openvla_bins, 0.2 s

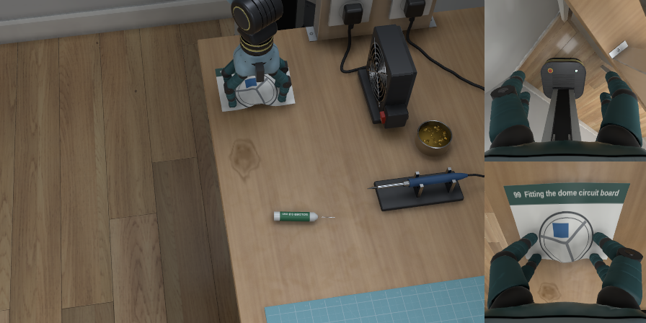R 27 -136 1413, 1 55 83, 99 -11 6, 79, tips 18 -48 131, 19 48 131, -19 48 131, -19 -48 131. L 434 -456 1519, 1 55 84, -60 67 -44, 112, tips 19 66 131, 19 -66 131, -19 -66 131, -19 66 131. Camera 1121, -1 -55 -83

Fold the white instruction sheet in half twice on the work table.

128 128 129 128 128 128 182 128 128 128 128 128 128 128 128 128 128 128 128 128 128 128 128 128 128 255 128 128 128 128 128 128 128 128 128 128 128 128
